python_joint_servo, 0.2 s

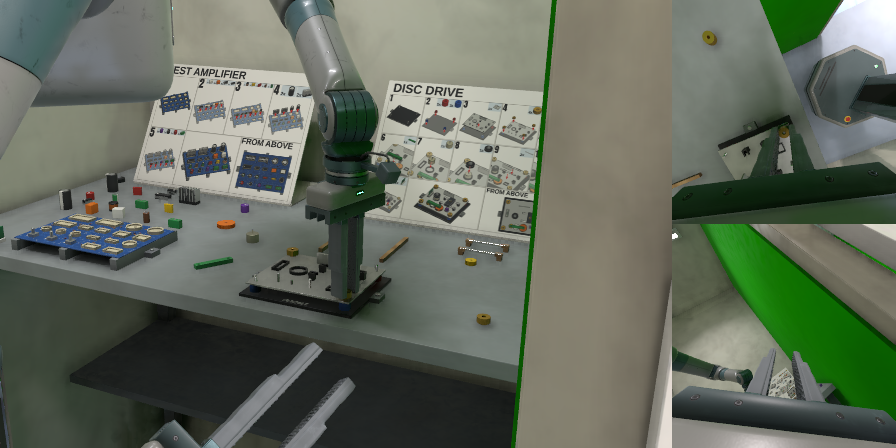R joints -39 37 -36 99 23 74 -148, 221 -215 169, 81 36 46, 59 -43 -69, 30. L joints 78 44 -129 119 54 -56 -149, 412 248 42, 0 0 -100, -86 -51 0, 18. Torso joints 929. Base. Camera 23 -802 512, 32 89 -31, 94 -33 1
right.servo_j([-0.688, 0.643, -0.631, 1.728, 0.408, 1.295, -2.590])
right.gripper.move(0.030)
left.servo_j([1.359, 0.760, -2.250, 2.086, 0.937, -0.982, -2.598])
left.gripper.move(0.018)
torso.move(0.929)
base.move(0.000, 0.000, 0.000)

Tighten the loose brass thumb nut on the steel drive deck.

left.servo_j([1.340, 0.771, -2.221, 2.086, 0.938, -1.000, -2.501])
left.gripper.move(0.000)
